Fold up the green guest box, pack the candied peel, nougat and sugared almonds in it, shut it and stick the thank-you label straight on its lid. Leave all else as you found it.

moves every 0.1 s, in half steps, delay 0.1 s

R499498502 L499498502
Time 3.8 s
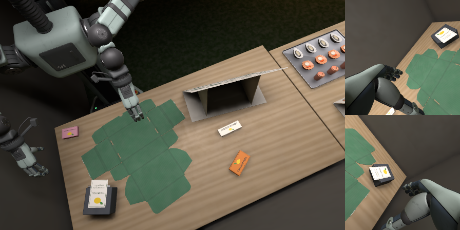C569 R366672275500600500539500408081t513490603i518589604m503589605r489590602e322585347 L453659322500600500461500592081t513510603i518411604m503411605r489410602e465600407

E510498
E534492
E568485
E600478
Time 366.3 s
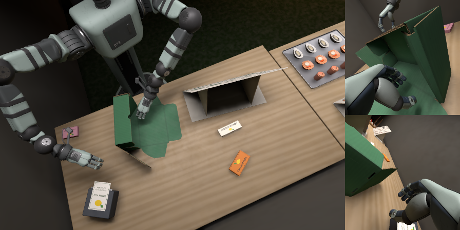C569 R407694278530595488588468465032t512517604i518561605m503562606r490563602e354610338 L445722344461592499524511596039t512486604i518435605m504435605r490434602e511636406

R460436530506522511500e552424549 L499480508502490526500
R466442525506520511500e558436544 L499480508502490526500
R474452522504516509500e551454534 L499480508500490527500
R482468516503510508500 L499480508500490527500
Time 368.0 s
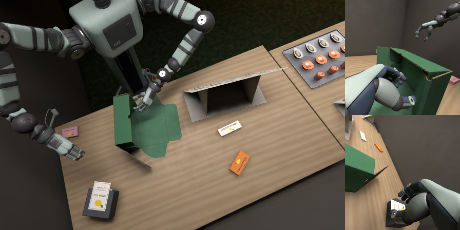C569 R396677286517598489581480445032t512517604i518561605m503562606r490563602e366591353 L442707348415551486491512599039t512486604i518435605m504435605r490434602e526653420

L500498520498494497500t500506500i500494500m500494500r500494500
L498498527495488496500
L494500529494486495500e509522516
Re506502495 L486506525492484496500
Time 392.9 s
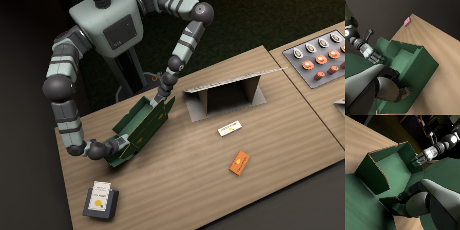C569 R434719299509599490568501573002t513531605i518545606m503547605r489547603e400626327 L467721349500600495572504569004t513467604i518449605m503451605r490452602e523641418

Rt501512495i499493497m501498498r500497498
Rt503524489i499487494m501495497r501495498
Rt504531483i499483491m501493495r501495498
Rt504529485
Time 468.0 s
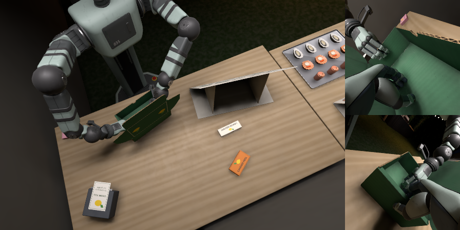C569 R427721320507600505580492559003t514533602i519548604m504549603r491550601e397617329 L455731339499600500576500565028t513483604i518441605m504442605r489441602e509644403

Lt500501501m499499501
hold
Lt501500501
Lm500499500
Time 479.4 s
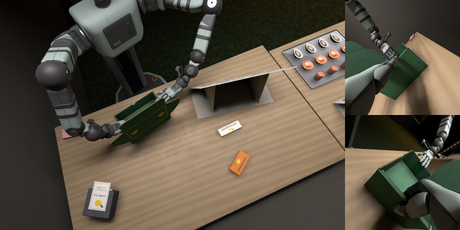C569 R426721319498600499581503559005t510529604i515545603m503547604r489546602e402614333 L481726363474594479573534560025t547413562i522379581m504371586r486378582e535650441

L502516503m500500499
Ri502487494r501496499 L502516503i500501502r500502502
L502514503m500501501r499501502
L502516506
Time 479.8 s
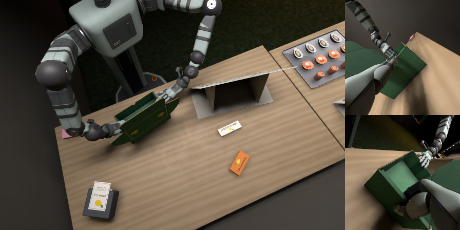C569 R426721319498600499581503559005t510529604i515545603m503547604r489546602e402614333 L481727363473594478573535559027t547413562i522377578m504370584r485377579e535651440

L502518506i500506507m500501502
L502520506i500507508r500505506
Li500507508r500506507
Lm500504504r500507508
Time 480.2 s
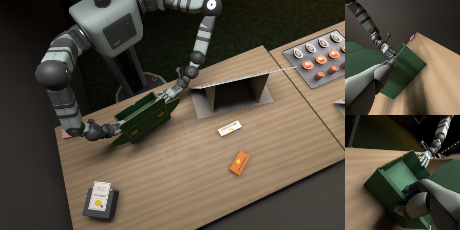C569 R426721319498600498581503559005t511528604i519545604m503546603r490546602e402614332 L481727363472593476572537559028t547413562i522376577m504369583r485374577e535652441

L503520508i500506507m500504505
Li500507508m500504505
hold
Lm500504505
Li501506507m499505506r500506507
Rt502515495m501499499 L505526506
L506530508i501506507
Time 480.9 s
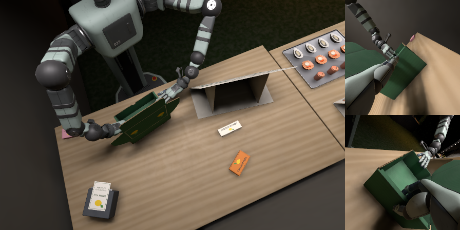C569 R426721319498600498581503559005t511528604i519545604m503546603r490546602e402614332 L481727362472593476572537558026t547413562i523378579m504370584r485377580e535652441

L506532511r500506508
L506532511i500507508
L506534511m500506506r500508510
L506536511m500506507r499508510
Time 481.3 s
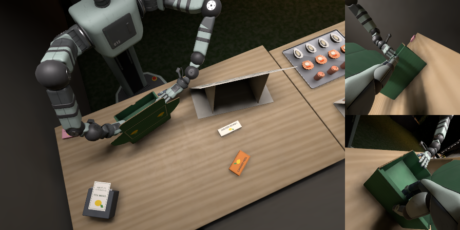C569 R426721319498600498581503559005t511528604i519545604m504547603r490546602e402614332 L481728362471592474572539558027t547413562i523378579m503369584r485375577e535653441

Li500507509m500507507r499509510
Li500508509r500510511
L507536512i500509511r500510511
Li500512513m500506507r500510511
L507538510m500506507r500511511
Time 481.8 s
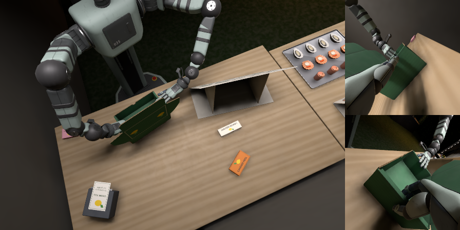C569 R426721319498600499581503559005t511528604i519545604m504547603r490546602e402614332 L481728362471592474572539557026t547413562i523376577m504372586r485376579e535653441

Li500513514
L507538512m500506506r500512511
Rm500499500 Li500512512
Lr500511511
Lm500505506r500509509
R500500500 Li500512512m500504505
Lr500511511
Li500512512r500511511
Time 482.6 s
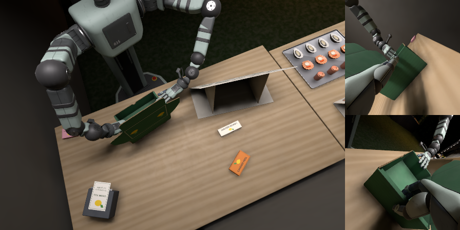C569 R426721319498600499581502559005t512528604i519545604m504547604r490546602e402614332 L481728362470592473572540557025t547413562i523379580m504372586r485379582e535654441

hold
Rt501511497i498490495 Li500513512r500510510
Rt500504499i499497499m500499500r500499500
Rt500499500i500501500m500501500r500501500
Li500513512m500505505
Rt500499500i500501500m500501500r500501500
Rt500499500m500501500r500501500 Lr500510510
Rt500497500i500502500m500504500r500503500
Rt500494500i500508500m500509500r500508499 Li499513512
Rt501491500i500514500m500512501r500511499 Lm499503503
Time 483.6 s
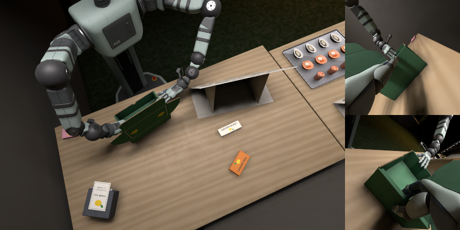C569 R426721319498600499581503559009t512526605i520548604m504548604r490548603e402614332 L481728362470592473572540557024t547413562i523380582m504373587r485378582e535654441

Rt501489500i499516501m500513501r500514500
R503500500t501489500i498514501m499512501r500511500 L506540511
Rt500489500i498511501m499512501r500513500
Rt500492500r500510500
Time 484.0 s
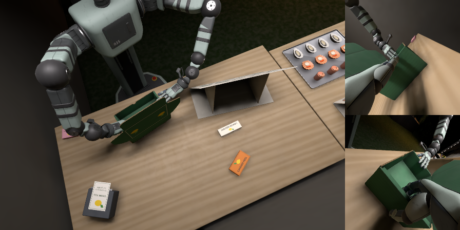C569 R425721319498600499581503559037t512515605i519565605m504563605r490562602e402614332 L481728362470592473572540557024t547413562i522380582m503373587r485378582e535654441

Lm500502503
Li500512513
Lm500501502
R500498500 Li500512512
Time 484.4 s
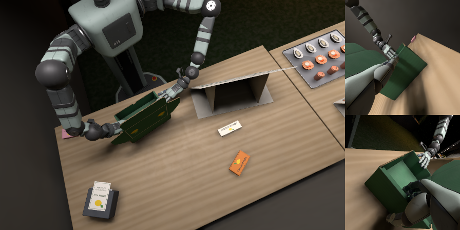C569 R426721319498600499581503559051t512508605i518571606m503571606r490571602e402614332 L481728362470592473572540557024t547413562i522380581m503372586r485378582e535654441

R500484500 Lm500501502
R500466500 Li500514514
R501450504 Lm500503504r500509509
R504440512502500499500 Lm500504505
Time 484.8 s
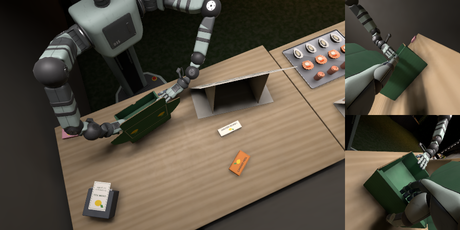C569 R425717319498600499581503558051t512507605i518571606m503571606r490572602e401612334 L481728362470591473572540557026t547413562i523379581m504369584r485379582e535654441

R512448526505502494500
R520464543509504486500 L506540511m500504505
R525478554513504480500 L506534511m500505505
R530484557516504478500 L506526511r500508509
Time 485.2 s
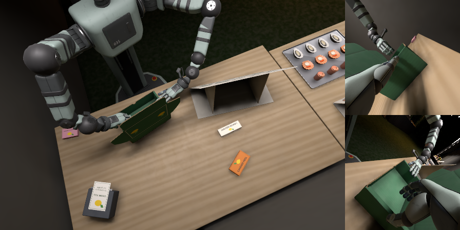C569 R428707325503600502582497557052t512507605i518571606m503572606r490572602e399604339 L481728362470591473572540557026t547413562i523378580m504370584r485379582e535654441

R532492556516504481500 L506518508513496490500i499514513
R536500555514502482500 L508512507513494490500i499514513m500503502
R541514552512502483500 L510512507511492492500i499512510m500500499
R544524549511500484500 L515514506510490493500i499509507m500497497
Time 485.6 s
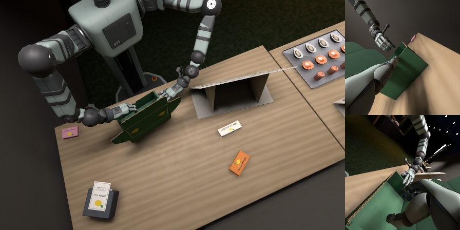C569 R435705337517598512581479554052t512507605i518571606m503572606r490572602e396604338 L481726362472593475572538559021t547413562i523383585m504375589r486379584e535652442

R546532548509500486500 L518518504508488494500i499506505
R546534545509500486500 L518522504506488495500i498503503r499506506
R541540542508500487500 L511522504t501501501i498500501m500499499r499505505
R533548538508500487500 L502522503i499499499r499504503
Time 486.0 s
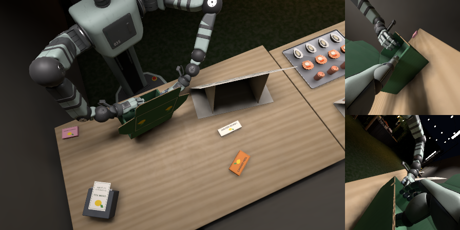C569 R445711348528594519579466552052t512507605i518571606m503572606r490572602e399613333 L484727363475593474568536564019t547412561i522390591m504372586r486382587e536651444

R532558533508500487500 L498522504i500494494r499503502
R533562530507498490500 L498524504i501492492r499501499
R532552526 L502524506505498496500t501502503r500495494
R529538526502498499500 Lt500502503i501495495r500493492
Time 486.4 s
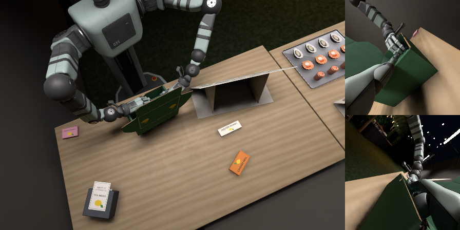C569 R450720353536591523576458549052t512507605i518571606m503572606r490572602e402627327 L484727363475593475568536564020t548412559i522386588m504371586r485388592e536652443

R524520522 Lt496500504
Lt495500504r500494494
L497524502t495499503
Lt499500502r500496496
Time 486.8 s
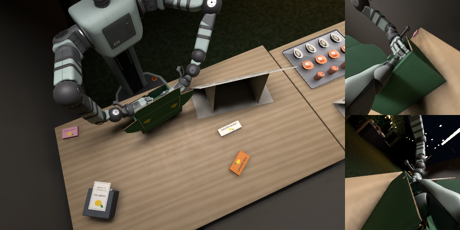C569 R454726356538589525575455548052t512507605i518571606m503572606r490572602e404634326 L485728363475594476567535565025t547413563i523380582m504371586r485383588e536651443

R505500504 Lr500497497
Lt501500500r500498497
R503498500t500503500i500499500m500498500r500498500 L500518507t502500499r500498497
R497492500t500506500i500495500m500494500r500495500 L502506509t502501499
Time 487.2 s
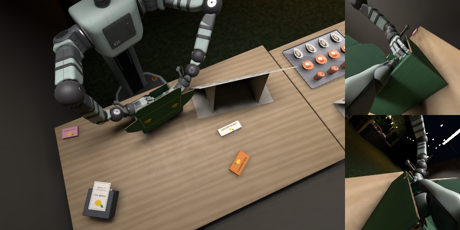C569 R454726356537589525575455549052t512507605i518571606m503572606r490572602e405633326 L485728363476594476567534566025t544413564i523380581m504371586r485379584e536651443

R493484498t500509500i500492500m500491500r500491500 L503490508t500500499
R491472494t500511500i500489500m500489500r500489500 L499470506t502500499
R490462497t500511500i500489500m500489500r500488500 L498450504499500498500
R493458500t500510500i500494500m500494500r500495500 L500446503502504496500
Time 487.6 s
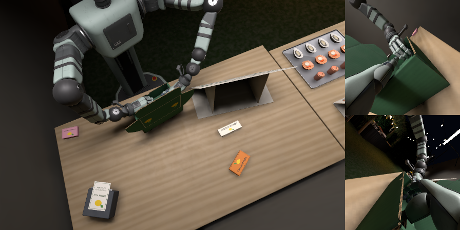C569 R454723355537590524575456549036t512515605i517564606m503563606r490564602e404630327 L485725364476594477567533566025t546413563i523380581m504371586r485380584e536649444

R496458501t500504500i500494500m500494500r500495500 L504456499507508492500
R498458501498502504500t500504500i500496500r500496500 L509466496512512489500
R501458504496502505500t501510497i500492498m500495499 L512472493514514485500
R500458507494504509500t500501500i500498500m500498500r500498500 L512476496515516484500
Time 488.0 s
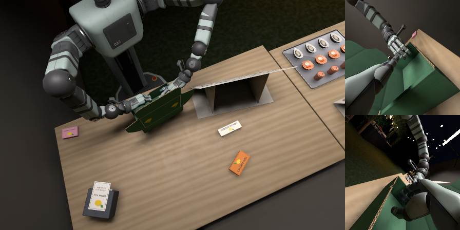C569 R453715355536590524575456549020t512523605i517556606m503556606r490557602e402620330 L486717364479596481571528564025t547413563i523380581m504371586r485380584e535640444

R502458509492504513500t500499500 L510478497515516484500
R502458509492504513500t500496501m500501500 L509478498515516484500e479466466
R503460510491504512500 L510478497515514484500
R502466509493504510500 L509482498513512488500
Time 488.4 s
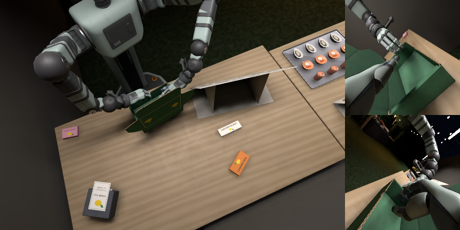C569 R453706356530594519580465549015t513526604i518553606m503553606r490554602e403607338 L489712363489599493581513558025t547413563i523380581m504371586r485380584e531631437

R502474506496504508500 L507486500510508490500
R500488503498502504500e511486514
L500498500502502499500
hold
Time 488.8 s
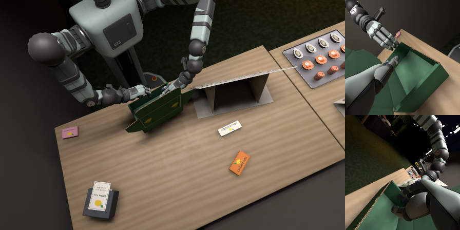C569 R453700357524596514583472548016t513525604i518553606m503554605r490554602e404600345 L491708363498600502586501552025t547413563i523380581m504371586r485380584e528626433

hold
hold
hold
R497500502
R497500502
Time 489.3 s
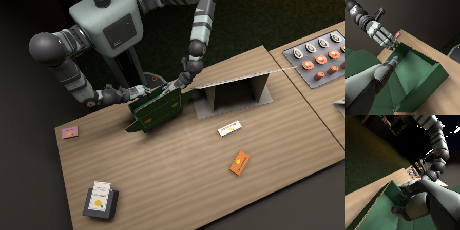C569 R453700357524596514583472548016t513525604i518553606m503554605r490554602e404600345 L491708363498600503586501551025t547413563i523380581m504371586r485380584e528626432

R497500502
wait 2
L498498504
Lt509507504i499505505m500502502
Lt519530519i497514514m500510510r500501500
L498500501t511555533i496522518m500523516r502512510
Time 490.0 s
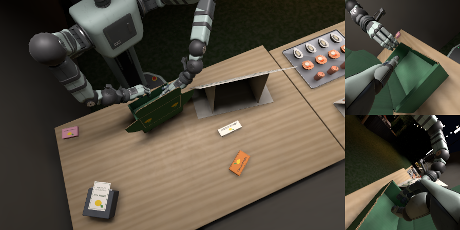C569 R453700357524596514583472548016t513525604i518553606m503554605r490554602e404600345 L491708363498600503586501551025t548414563i523380582m504371586r485380584e528626433

Lt481575538i496523516m500532516r503523515
Lt455572526m500527510r503522513
Lt458549511i499510505m500517505r502516507
Lt469526500m500508502
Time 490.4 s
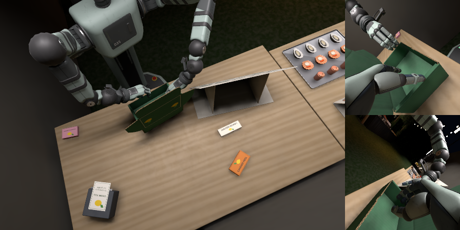C569 R453700357524596514583472548016t513525604i518553606m503554605r490554602e404600345 L491708363498600503586501551066t544484604i518407603m504402604r488401600e528626432

Lt486512498r501505501
L498500501t492500500i500502501m500504500r501506501
L498504501t497493500i500505501m500506499r500508500
L500508500499500498500t499489501i500509501m500509500r500510500
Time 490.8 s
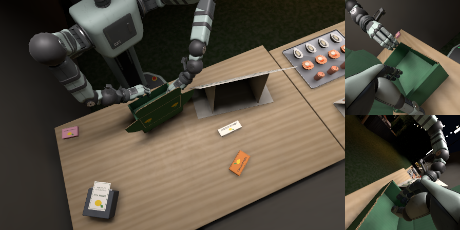C569 R453700357524596514583472548016t513525604i518553606m503554605r490554602e404600345 L491708363498600503586501551081t514509604i518411604m504410606r490409602e528626432

L500510500t500488500i500511501m500511500r500510500
L498512501t500490499i500508499m500511500r500511500
L498512501t500490500i500508499m500511500r500511500
L498512501497500500500t500490500i500508500m500511500r500511500
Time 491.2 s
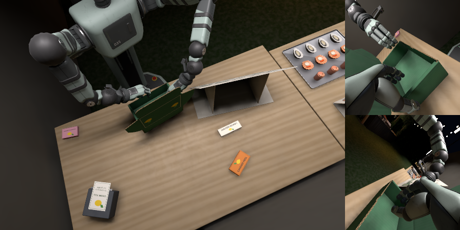C569 R453700357524596514583472548016t513525604i518553606m503554605r490554602e404600345 L491710363498600502586500551063t513497605i518422606m504420605r490420602e528627432

L498510501t500493500i500510500m500511500r500511500
L498510501t500495500i500505500m500505500r500505500
L498510501i500505500m500505500r500504500
L498512501i500501500m500501500r500502500
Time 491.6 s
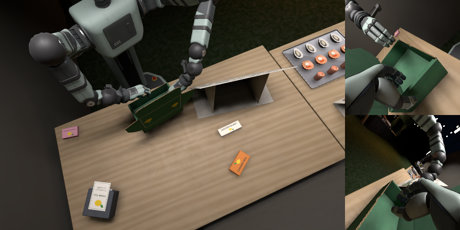C569 R453700358524596514583472548016t513525604i518553606m503554605r490554602e404600345 L491713362498600501586501551040t513486605i518433605m504434605r490434602e528629431

L498512501t501486497i500509499m500505499
L500510500497500500500t500499500i500502500m499501500
L500510500i500501500
L500510503
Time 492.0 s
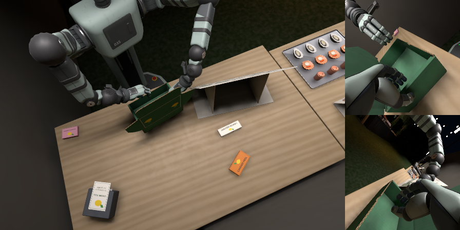C569 R453700357524596514583472548016t513525604i518553606m503554605r490554602e404600345 L491716362498600500586501551027t513478603i518439605m504438605r490436602e528630430

L500510503
L498510501
L498510501499498498500t500501500
L500510500
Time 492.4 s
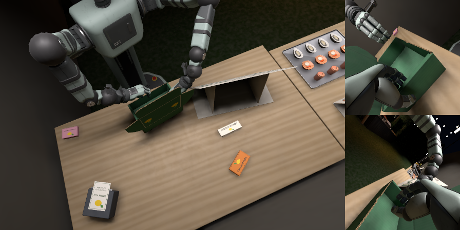C569 R453700358524596514583472548016t513525604i518553606m503554605r490554602e404600345 L491718362498600500586501551034t513484605i518437605m503437605r490436602e529632430

L498510501
L498508501
hold
hold
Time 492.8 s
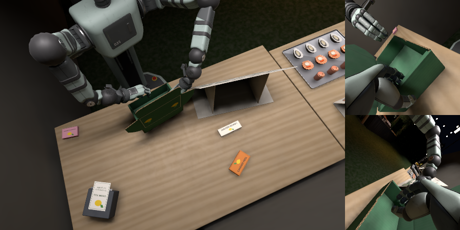C569 R453700357524596514583472548016t513525604i518553606m503554605r490554602e404600345 L491721362499600500585501552035t513484605i518437605m503437605r490436602e529633429

hold
Lt500496500i500503500m500503500r500504500
Lt500495500i500505500m500505500r500505500
Lt500495500r500505500
Lt500495500i500505500m500505500r500505500
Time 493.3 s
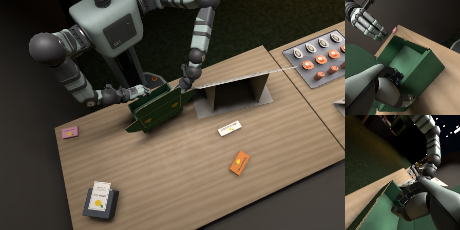C569 R453700357524596514583472548016t513525604i518553606m503554605r490554602e404600345 L491721362499600500585501552030t513482605i518439605m503439605r490439602e529633429

Lt500496500i500505500m500505500r500505500
Lt500496500i500505500m500505500r500505500
Lt500496500i500505500m500505500r500505500
Lt500496500i500505500m500505500r500505500
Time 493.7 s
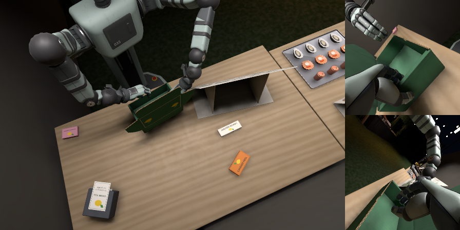C569 R453700357524596514583472548016t513525604i518553606m503554605r490554602e404600345 L491721362499600500585501552018t513477605i518446605m503446605r490446602e529633429

Lt500495500i500505500m500505500r500505500
Lt500495500i500505500m500505500r500505500
Lt499500500i500505500m500505500r500505500
Lt500501500i500505500m500505500r500505500
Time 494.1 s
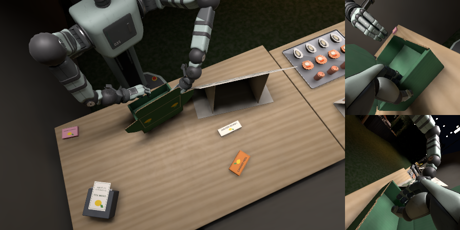C569 R453700357524596514583472548016t513525604i518553606m503554605r490554602e404600345 L491721362499600500585501552008t513472605i518451606m503451605r490451602e529633429

Li500506500m501500500r500505500
Lt500495499i500503500m501501500r500506500
Lt501487497i500504498m501502499r500502499
Lt501481494i499506496m500505498r500503499
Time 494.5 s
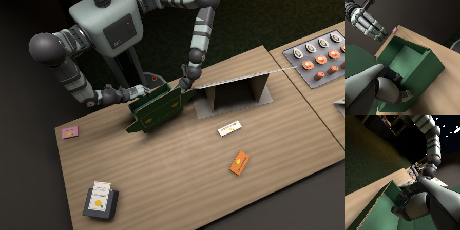C569 R453700357524596514583472548016t513525604i518553606m503554605r490554602e404600345 L491721362499600499585501552007t513474605i518455606m504453606r489456603e529633429

Lt502479492i499508495m500505497r501504498
Li499510496m500506497r501504498
Lt501481493r501505498
Lr501503498
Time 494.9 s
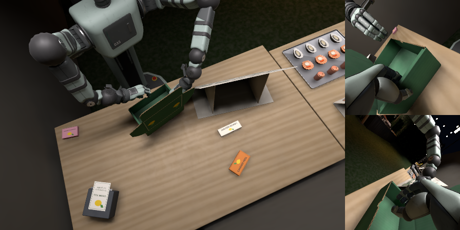C569 R453700357524596514583472548016t513525604i518553606m503554605r490554602e404600345 L491721362499600499585501552004t513471604i518454605m504454605r489456603e529633429

Lt500482494
R496500498 L493498500
R490500493500502500500 L482498499498502501500e500510493
R482500486500506500500 L465498494498506501500t500482493m500505498r500501499
R477500482500508500500 L454498489500506500500
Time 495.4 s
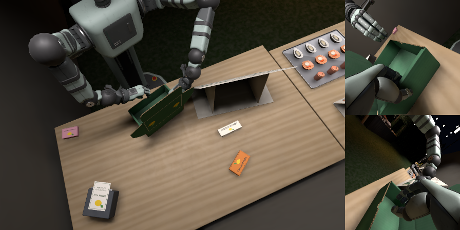C569 R452700357524596514583472548016t513525604i518553606m503554605r490554602e404600344 L490721362499600499586502551004t514471605i518454606m503455605r490457602e529633429

R474500479500508500500 L448498484499508498500
R473502478500508500500 L448496481499508498500i499512495
R473502478500510500500 L452498476500510500500
R473502478500510500500 L456500471500510500500
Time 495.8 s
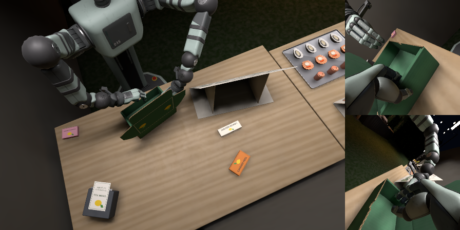C569 R447701352525596513586472543016t513525604i518553606m503554605r490554602e399600342 L480720358499600499588501547004t514471605i518453606m503455605r490456601e525633423

R472504476500508500500 L458500464500510500500t499482493r499500500
R472504476500508500500 L460498460500510500500
R473502478500508500500 L463498460500512500500
R474502479498510501500 L466500461500512500500
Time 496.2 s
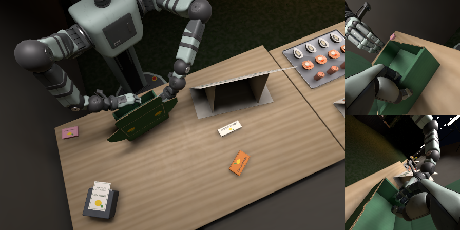C569 R443702347526596511588472537016t513525604i518553606m503554605r490554602e394601340 L472721352499600499591501541004t514471605i518454606m503455605r489456602e518635413

R476502481498510501500 L469500458498510501500
R476502481500508500500 L472498456498510501500e461522462
R474502479500508500500 L474500455499510498500
R474502479500508500500 L474500455499508498500
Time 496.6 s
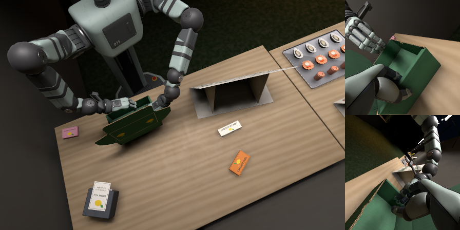C569 R437702342526596509591473531016t513525604i518553606m503554605r490554602e389601338 L465721343498600499594502533004t513471605i518454606m503455605r489456602e510637405

R477502482500508500500 L476500461500508500500
R482500486500508500500 L480498470500506500500
R490498493 L487498482500504500500
L495498494
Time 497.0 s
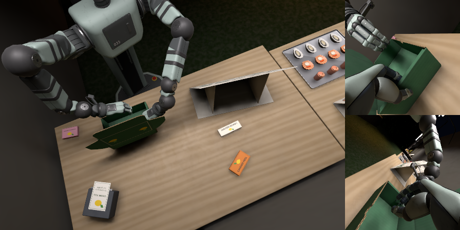C569 R432703337527596508593472525016t513525604i518553606m503554605r490554602e385602337 L459721333499600500596501527004t513471605i518454606m503455605r489456602e501640398

R500498503
hold
L500498503t499482493r501501500
hold
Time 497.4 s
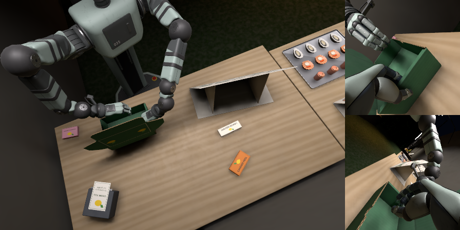C569 R431703337527596508593472524016t513525604i518553606m503554605r490554602e385602338 L458721331499600500597501526004t513471605i518454606m503455605r489455602e500641397

hold
hold
hold
R502498503 L502498503
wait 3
R508502507 L501498504
